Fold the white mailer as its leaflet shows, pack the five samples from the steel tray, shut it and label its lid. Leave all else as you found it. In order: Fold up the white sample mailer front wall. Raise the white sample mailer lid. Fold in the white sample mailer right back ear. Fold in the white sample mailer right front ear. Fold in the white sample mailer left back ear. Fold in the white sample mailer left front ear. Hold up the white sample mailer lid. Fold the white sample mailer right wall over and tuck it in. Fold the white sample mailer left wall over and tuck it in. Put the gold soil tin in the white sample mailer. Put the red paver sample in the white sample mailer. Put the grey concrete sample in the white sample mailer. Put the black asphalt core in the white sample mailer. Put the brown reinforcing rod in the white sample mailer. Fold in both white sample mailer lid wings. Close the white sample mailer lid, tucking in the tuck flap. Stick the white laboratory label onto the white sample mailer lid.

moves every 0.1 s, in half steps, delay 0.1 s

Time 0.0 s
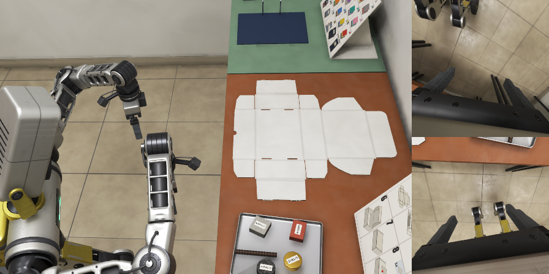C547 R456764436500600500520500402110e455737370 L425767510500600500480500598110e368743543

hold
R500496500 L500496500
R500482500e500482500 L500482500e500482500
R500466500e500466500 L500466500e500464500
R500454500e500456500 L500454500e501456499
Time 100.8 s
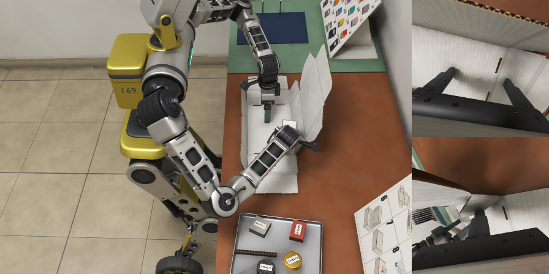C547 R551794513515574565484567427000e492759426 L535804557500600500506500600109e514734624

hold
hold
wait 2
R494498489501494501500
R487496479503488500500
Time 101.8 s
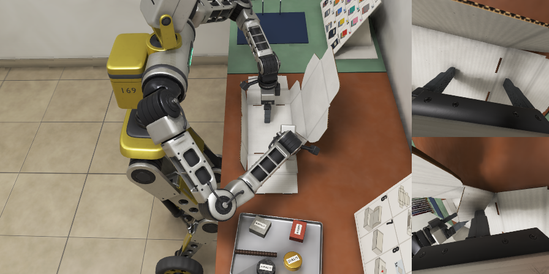C547 R547793507507573568493569428000e489756421 L535804557500600500506500600109e514734624

R500500466503486503500
R503504466503488506500
R504504465503494511500
R503504463501500513500
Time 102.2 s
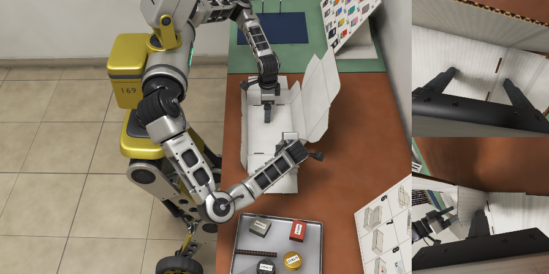C547 R547793499498571571497571429000e489754419 L535804557500600500506500600109e514734624

R490504462501502504500
R476504462501504496500
R468504462501506493500
R466502463501506493500
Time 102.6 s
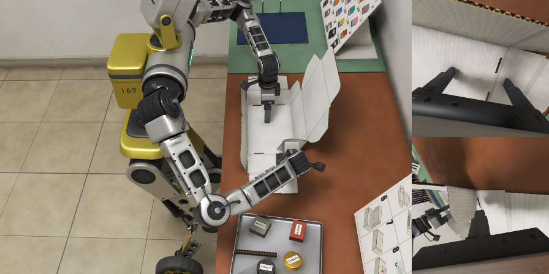C547 R542794490499570572495571430000e482752412 L535804557500600500506500600109e514734624

R463504469501508493500
R461506474501510496500
R456508481503512497500
R453508484503512500500
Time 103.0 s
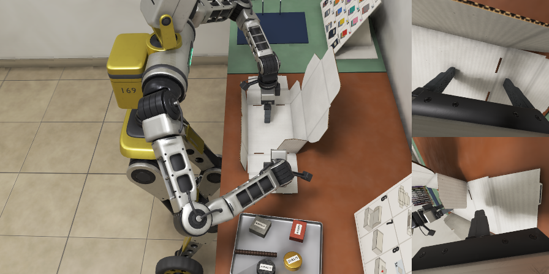C547 R535794484507569572493572431000e470748404 L535804557500600500506500600109e514734624

R452508483503514500500
R453508484503514500500
R452510486503514500500
R452508486503514500500
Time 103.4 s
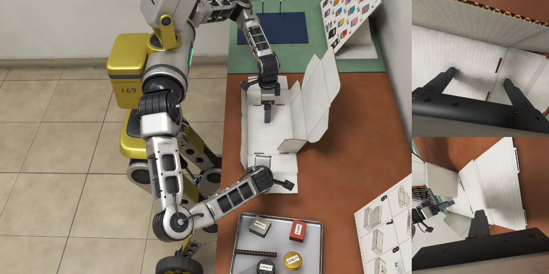C547 R524796481515567572487574434000e459740398 L535804557500600500506500600109e514734624

R453508493501516501500
R453508501501516501500
R450508507500516500500
R453506510500516500500
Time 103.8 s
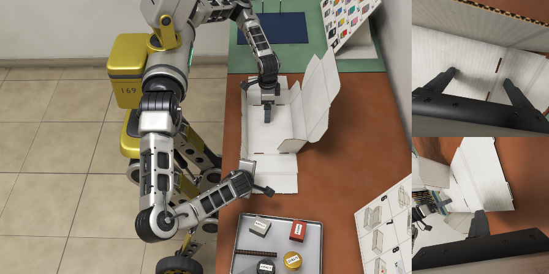C547 R513798480523567571479574437000e453731395 L535804557500600500506500600109e514734624

R465504515500512500500
R476504521501508501500
R487506527
R496506530
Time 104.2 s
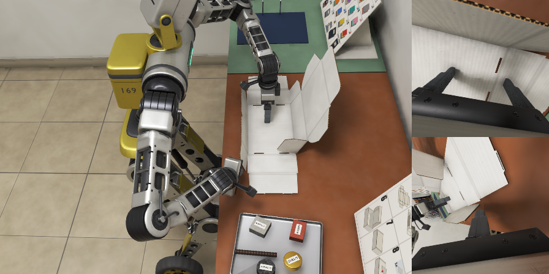C547 R506799484529566569474575439000e449732395 L535804557500600500506500600109e514734624

R498506530
R497506528
R496506530
R497504528
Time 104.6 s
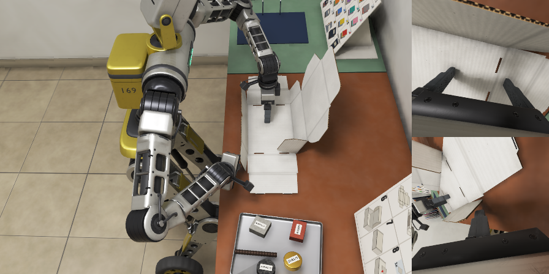C547 R505800490529566569474575439000e447740399 L535804557500600500506500600109e514734624

R500502517
R501500507
hold
hold
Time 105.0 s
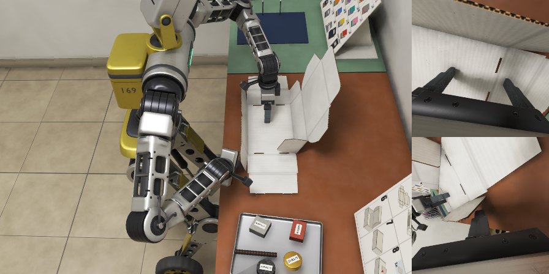C547 R505800493529566569474575439000e447743401 L535804557500600500506500600109e514734624

hold
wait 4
R511496497497500500500
R521494493497498500500
R527494493499496501500
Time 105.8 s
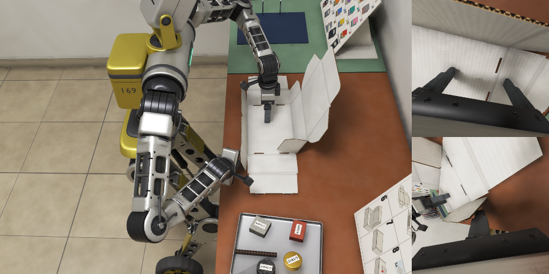C547 R507799493529567568474574438000e448743400 L535804557500600500506500600109e514734624

R527496493499496501500
R525494494497496500500
R524496496497496500500
R527496499499496501500
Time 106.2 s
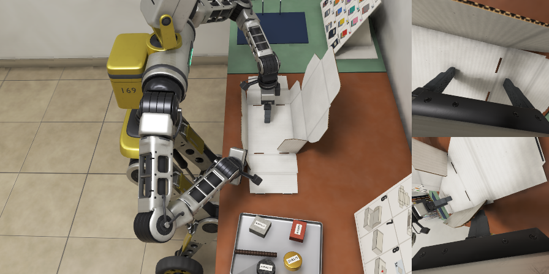C547 R512798492526568568476573436000e453744400 L536804557500600500506500600109e514734624

R528496500499494501500
R528494503497492500500
R525494509497492500500
R525494511500494500500
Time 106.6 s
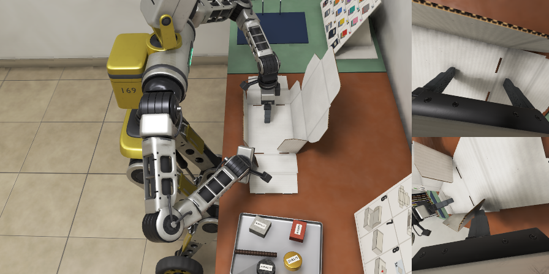C547 R517797492522570568479572433000e458747402 L536804557500600500506500600109e514734624

R523494511500494500500
R521494513499494501500
R520496517499494501500
R518496521497494500500
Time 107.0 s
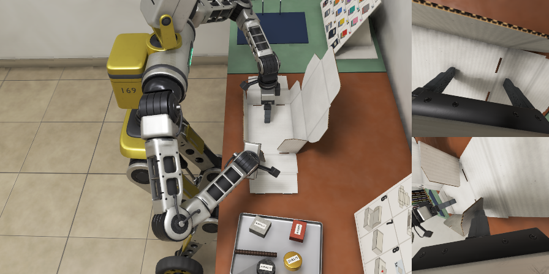C547 R522795495518570569482571432000e463750405 L536804557500600500506500600109e514734624

R517498523497494500500
R515498521499494501500
R514498523499492501500
R511498526497492500500
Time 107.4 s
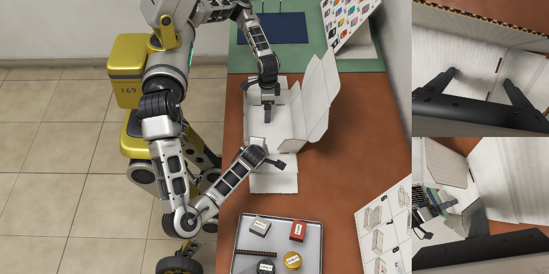C547 R525795500514572568485570430000e468754409 L536804557500600500506500600109e514734624

R507500527497492500500
R506500525497492500500
R504502527499492501500
R500502528499492501500
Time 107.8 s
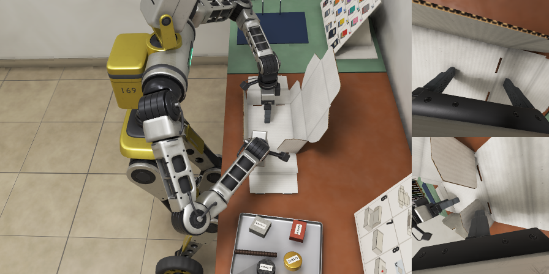C547 R525795506510573568490568428000e474758414 L536804557500600500506500600109e514734624

R496502527497492500500
R493504524497494500500
R493504524499494501500
R490506524499492501500
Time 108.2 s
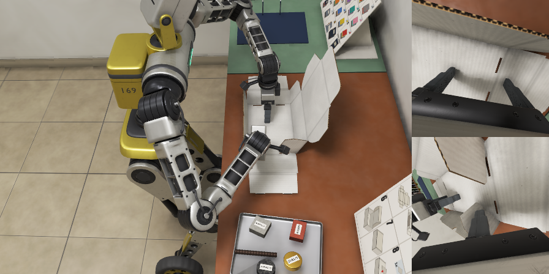C547 R524795511506574567494567426000e477760418 L536804557500600500506500600109e514734624

R489506523500492500500
R493504513500496500500
hold
hold
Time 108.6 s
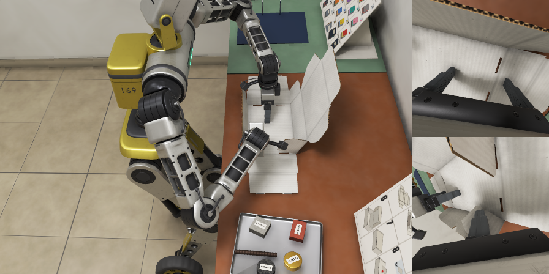C547 R522796514504574567496567426000e478761419 L536804557500600500506500600109e514734624

hold
hold
hold
hold
R510500490500504500500
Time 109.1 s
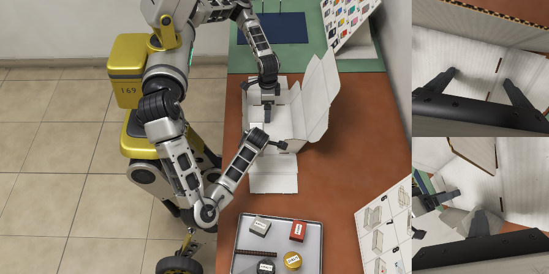C547 R522795514504574567496567426000e478761419 L536804557500600500506500600109e514734624

R520500480501506501500
R519500473503508500500
R516498470504510499500
R507498468503512500500e475492477
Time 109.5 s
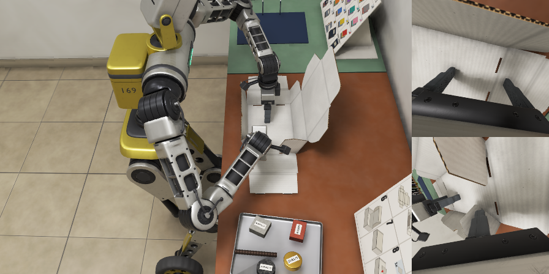C547 R525795509508573568492568427000e476759416 L536804557500600500506500600109e514734624

R504500465503512500500
R499502465503510500500
R496500465503510500514
R496502465497506500507
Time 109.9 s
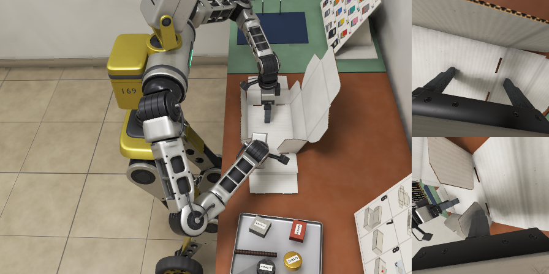C547 R525795501514572568486570430014e469756410 L536804557500600500506500600109e514734624

R499502465490500501496
R506500466483492503500 L500522500
R511500466476486504512
R513500465470482504500
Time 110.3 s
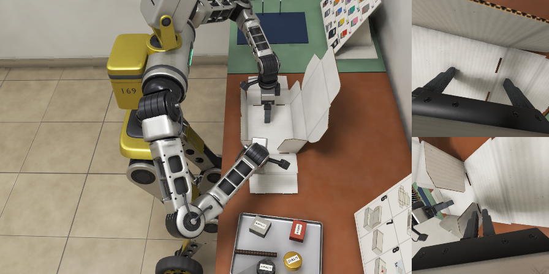C547 R526795493510579560489561421018e471752408 L536804557500600500506500600109e514734624

R514500466470482504516
R517502469470488504500
R517506475467494504518
R518508479466496503500
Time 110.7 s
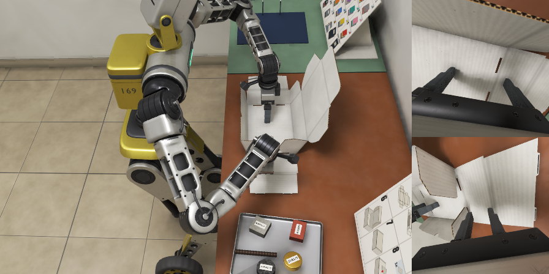C547 R529795487502591541495541409052e480751410 L536804557500600500506500600109e514734624

R518510482466498503518
R517512480466500503500
R517510480465500501519
R518508482465500501500
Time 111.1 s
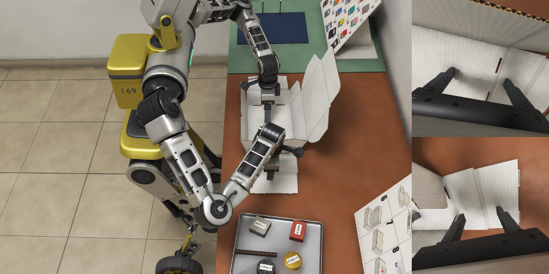C547 R532797482501599516496516401089e490751415 L536804557500600500506500600109e514734624

R517508483467500501500
R511512489479500501500
R504516496
R501516499
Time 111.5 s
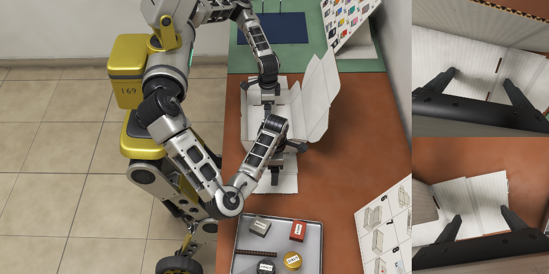C547 R534799480500600500495500400089e495751420 L536804557500600500506500600109e514734624

R501516501500500500504
R503518500
R503516500500500500497
R501510499
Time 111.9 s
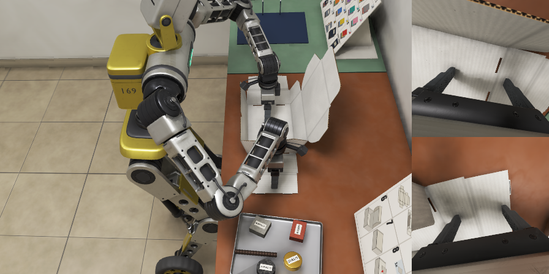C547 R534803479500600500495500400090e494752420 L536804557500600500506500600109e514734624

R501504501
hold
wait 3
R503504500
R501510499
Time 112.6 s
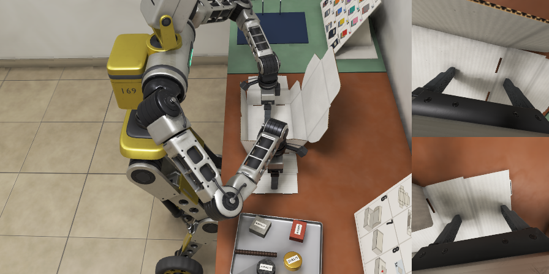C547 R534803480500600500495500400090e494752420 L536804557500600500506500600109e514734624

R500514500
R500518500
R500522500
R500524500
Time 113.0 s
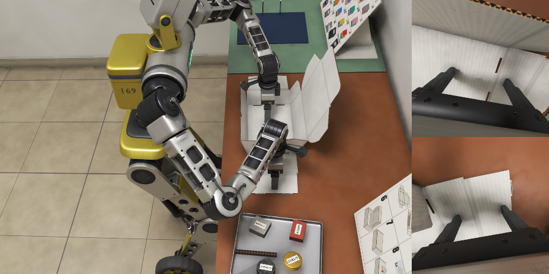C547 R534804480501600500496500400090e494752420 L536804557501600500506500600109e514734624

R500526500
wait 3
L501506510500500503496
L503488517500500503492
L507472521500498500500
L510462521500498500488
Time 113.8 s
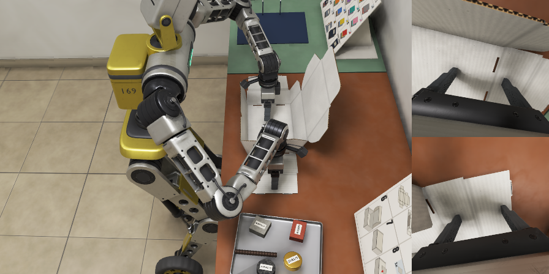C547 R534804480500600500496500400090e494752420 L536802559500600500506500600101e512732626

R500524500 L511468528493498501500
L514476537486498503482
L515486547479496504500
L520494554473494507481
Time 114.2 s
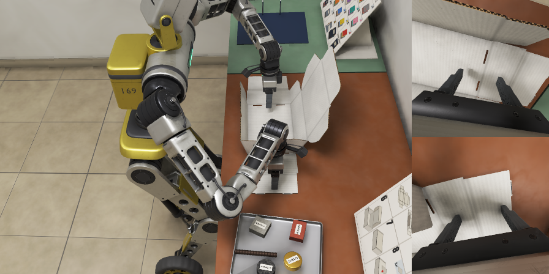C547 R534804480500600500496500400090e494752420 L538795566499600492504508600071e505727634

L520498557470494507500
L520496557469494505481
L520494557469494505500
L522496557470494507488
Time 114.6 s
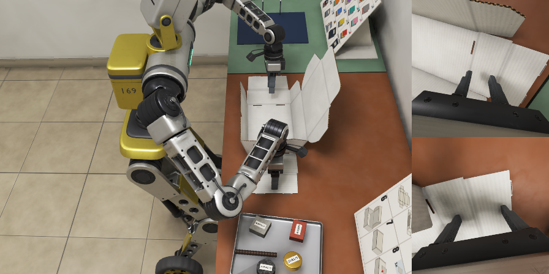C547 R534804480500600500496500400090e494752420 L542794578495595470498530595033e493722643

L532500544472494511500
L542504529473494515489
L551506517473496518500
L555506513472496520490
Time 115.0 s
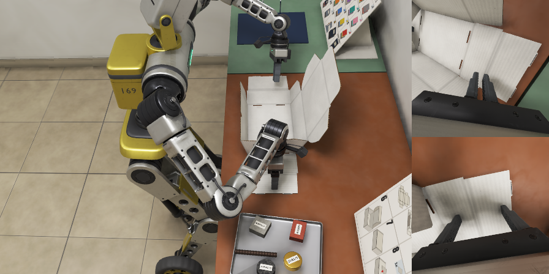C547 R534804480500600500496500400090e494752420 L549794587488586450490549587010e495724641

L556506514473496521500
L552506513476496518500
L532504507486496511500
L513504504496498504500
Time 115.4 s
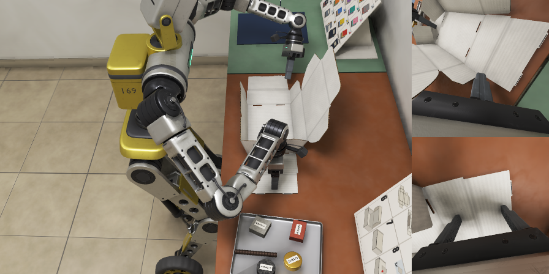C547 R534804480500600500496500400090e494752420 L560795589479572434480563575000e505731633

L504502501
hold
hold
hold
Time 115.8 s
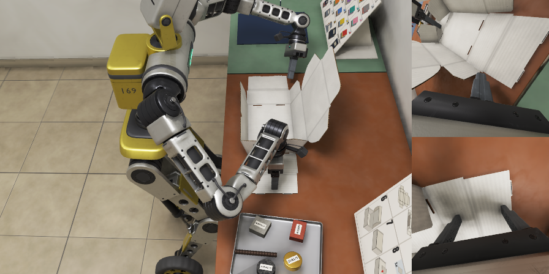C547 R534804480500600500496500400090e494752420 L561795590479572434480563575000e505731633

hold
L503504500
hold
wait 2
L525506492499500507500
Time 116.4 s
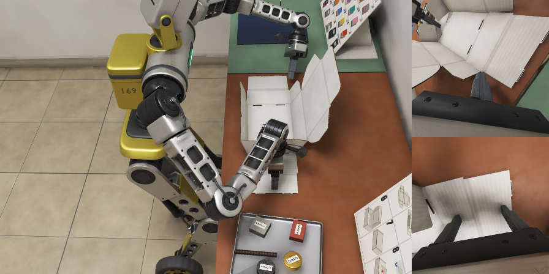C547 R534804480500600500496500400090e494752420 L561795590479572434480563575000e505731633

L548510483496500513500
L555510476496502516500
L547510476496502513500
L526510475499500507500
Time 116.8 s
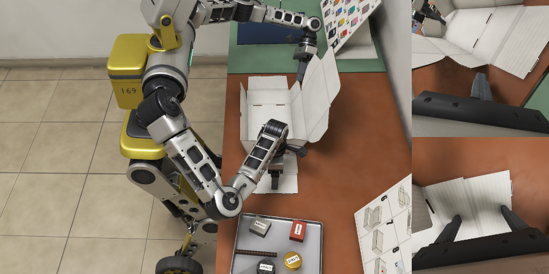C547 R534804480500600500496500400090e494752420 L571796585471567432474563573000e519735617

L504512473
L493510473e493498513
L493510473e493498513
L493510473
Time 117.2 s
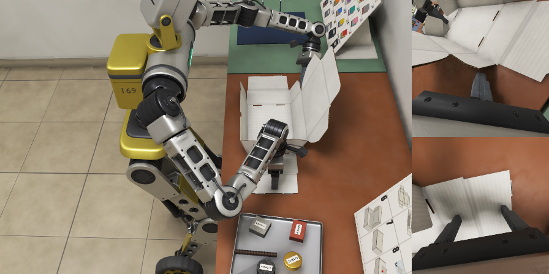C547 R534804480500600500496500400090e494752420 L570798580471567432473563573000e519735616

L493510476
L496506484
hold
hold
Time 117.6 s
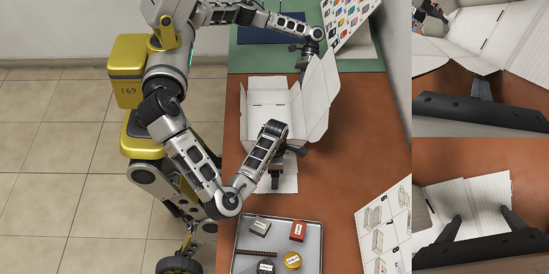C547 R534804480500600500496500400090e494752420 L569799576471567432473563573000e518736617

hold
L493500501499502499500
L483496503497502494500
L479494504497502492500
L477494503497502492500
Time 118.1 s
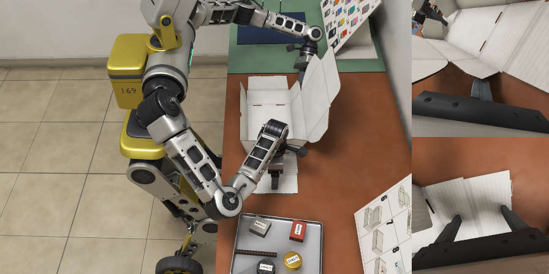C547 R534804480500600500496500400090e494752420 L566799577472567431476564573000e514735623

L479496501499504490500
L480496500497504489500
L479496496497504489500
L477496494499504487500
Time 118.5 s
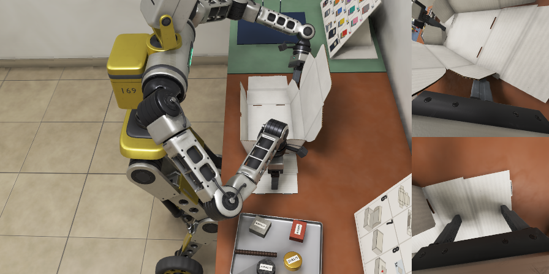C547 R534804480500600500496500400090e494752420 L561797577476568431483567572000e508734629

L479494493499504487500
L482492490497504489500
L483494489497504489500
L483494486499504487500
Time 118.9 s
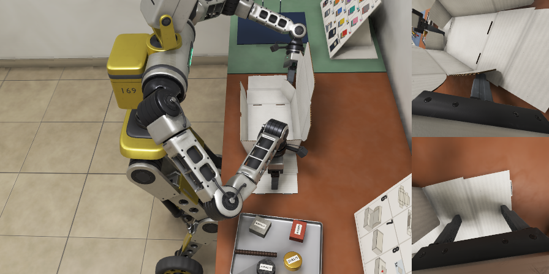C547 R534804480500600500496500400090e494752420 L557796575481569430492570571000e502732634

L483494483500504489500
L485496482500504489500
L487498482499502490500
L489498480499502490500
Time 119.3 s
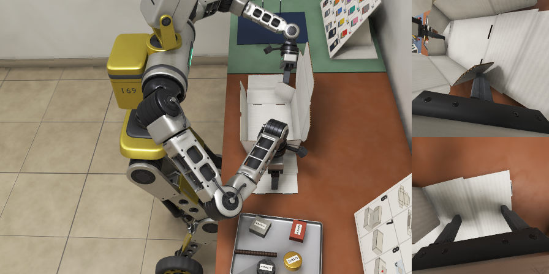C547 R534804480500600500496500400090e494752420 L553794572486571431500570571000e498731637

L492498477500502489500
L493498476500500489500
L496500476501496493500
L499500476501494496500
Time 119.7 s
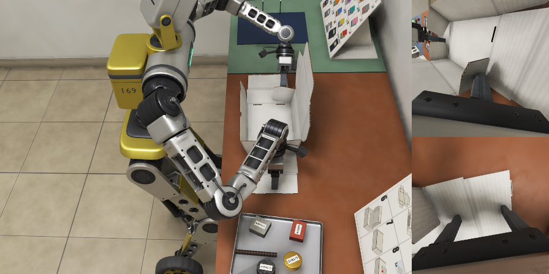C547 R534804480500600500496500400090e494752420 L551794567492572431506570571000e496730639

L499502473501490499500
L499502473501488501500e503494500
L502502473501488501500
L509502475501488499500
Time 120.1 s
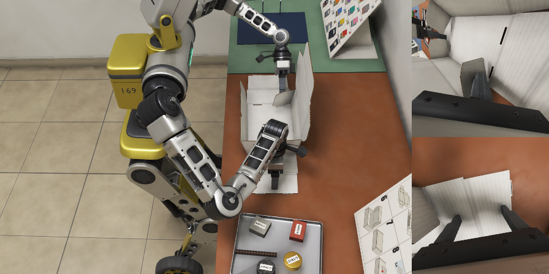C547 R534804480500600500496500400090e494752420 L550794562498573431501569573000e496729639

L510506473503488500500
R500526500 L514508475503488500500
L514508477501488501500
L514508480501488501500
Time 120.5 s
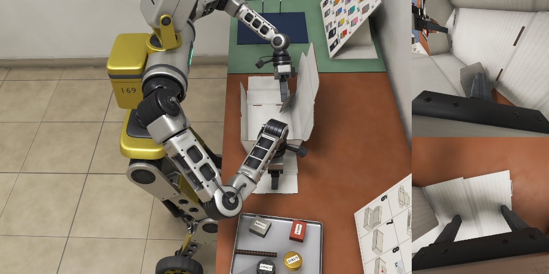C547 R534804480500600500496500400090e494752420 L552795556505574433495567574000e498730637

L510506487
L506504494500496500500
hold
hold
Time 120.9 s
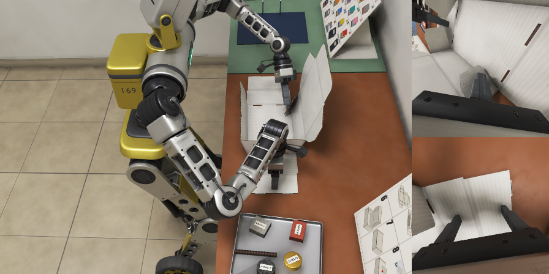C547 R534804480500600500496500400090e494752420 L554795554508574433491567573000e499731637

hold
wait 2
L494498511500508500500
L487496521500514500500
L487494527497514500500
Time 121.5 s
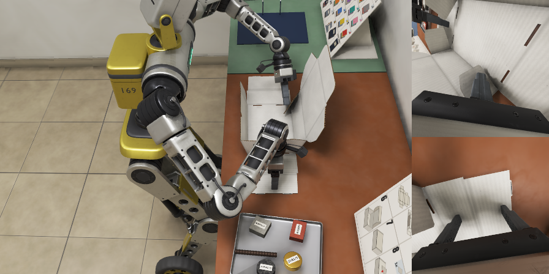C547 R534804480500600500496500400090e494752420 L552795556506574433494567574000e498730638

L489494528497516500500
L494498531497518500500
L498500533496518501500
L503502534497514503500
